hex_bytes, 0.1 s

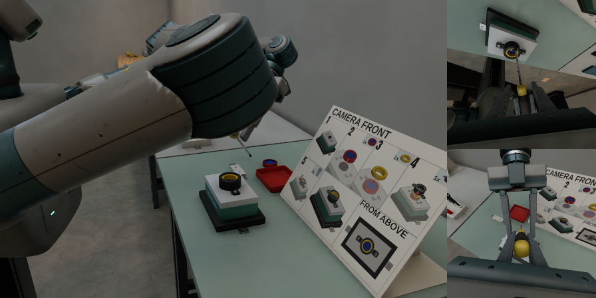R 12 259 788, 44 77 46, 61 13 -79, 29. L 25 279 802, -50 68 -53, 73 0 -68, 56. Base. Camera 511, 0 37 93, 100 1 0

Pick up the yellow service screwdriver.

800800800800800800D8E82B7ED77080382885190F800800800
